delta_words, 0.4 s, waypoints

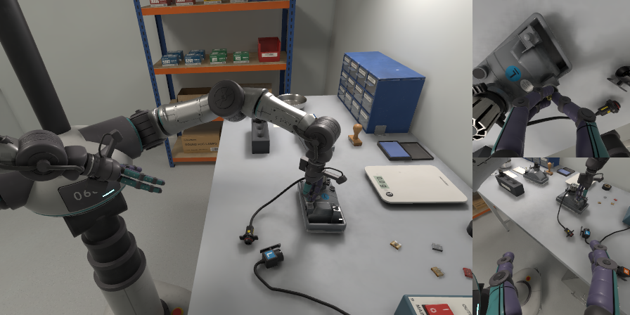R -186 305 416, 65 61 45, 65 -13 -75, 83, tips 0 -50 96, 8 49 97, -8 49 97. L 157 444 500, -5 100 2, -69 -2 -72, 0, tips 0 5 95, 8 -3 97, -8 -5 95. Camera 528, -3 54 84, 100 5 0

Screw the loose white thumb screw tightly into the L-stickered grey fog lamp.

R right 0 L down 3t500495498i500505498m500502499
